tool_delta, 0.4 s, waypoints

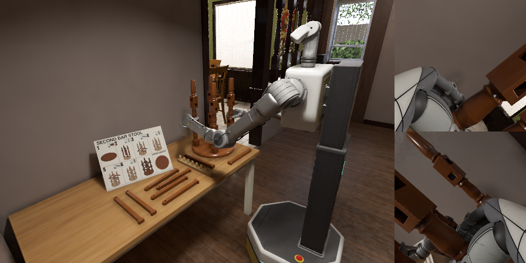R 218 553 1581, -72 8 -69, -70 -6 72, 27, tips 15 27 133, 25 71 135, 7 71 134, -12 74 131. L -42 551 1583, 69 6 72, 72 2 -69, 27, tips 15 -27 134, 25 -69 135, 7 -70 135, -11 -73 131. Base. Camera 1411, -2 39 92, 100 4 0

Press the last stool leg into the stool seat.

R502500500500499502486t502528491i498485495m499494499r499496499 L502500500500499499486t497471491i498514495m499507497r500504499 B500499500
